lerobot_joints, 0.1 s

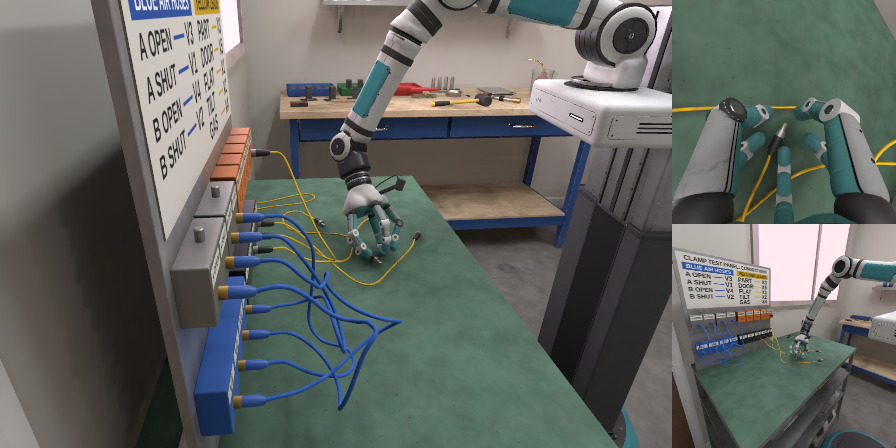R joints 0 69 86 46 57 -44, 546 149 35, -28 61 -74, 96 19 -21, 50, tips 0 -33 146, 31 -10 146, 20 27 147, -19 27 147, -31 -10 147. Torso joints 849. Base. Camera 638 1001 520, 1 -90 -45, -100 -1 1
{"j1.pos": 0.5, "j2.pos": 68.5, "j3.pos": 85.6, "j4.pos": 46.4, "j5.pos": 57.0, "j6.pos": -44.2, "grip.pos": 31, "thumb_x.pos": 0.0, "thumb_y.pos": -32.5, "thumb_z.pos": 146.3, "index_x.pos": 31.5, "index_y.pos": -10.4, "index_z.pos": 146.3, "middle_x.pos": 19.7, "middle_y.pos": 26.9, "middle_z.pos": 146.7, "ring_x.pos": -19.1, "ring_y.pos": 26.7, "ring_z.pos": 147.0, "little_x.pos": -31.4, "little_y.pos": -10.3, "little_z.pos": 146.8, "t1.pos": 849.5, "forward.pos": 0.0, "left.pos": 0.0, "turn_left.pos": 0.0}

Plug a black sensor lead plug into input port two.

{"j1.pos": 1.0, "j2.pos": 67.7, "j3.pos": 86.3, "j4.pos": 47.0, "j5.pos": 56.8, "j6.pos": -43.7, "grip.pos": 32, "thumb_x.pos": 0.0, "thumb_y.pos": -32.6, "thumb_z.pos": 146.3, "index_x.pos": 31.6, "index_y.pos": -10.6, "index_z.pos": 146.3, "middle_x.pos": 19.9, "middle_y.pos": 27.2, "middle_z.pos": 146.8, "ring_x.pos": -19.1, "ring_y.pos": 26.0, "ring_z.pos": 147.5, "little_x.pos": -31.6, "little_y.pos": -10.4, "little_z.pos": 146.8, "t1.pos": 849.5, "forward.pos": 0.2, "left.pos": 0.1, "turn_left.pos": 0.0}
